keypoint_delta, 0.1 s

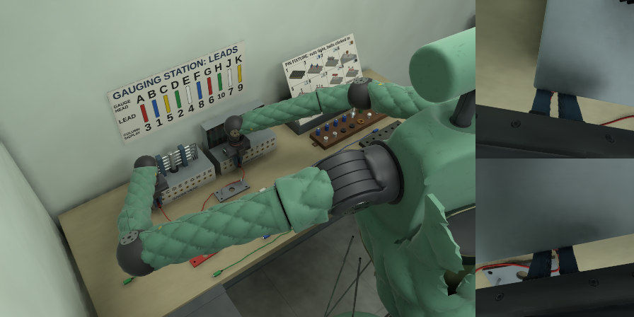R -69 1281 1216, 0 100 -1, 84 0 54, 11. L -391 1281 1011, 1 100 -1, 84 0 54, 11. Base. Camera 1332, -4 72 70, 100 5 0

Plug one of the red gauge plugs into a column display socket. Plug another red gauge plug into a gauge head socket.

R500503500488499494513499510 L501501499510500511485500495 B500500500
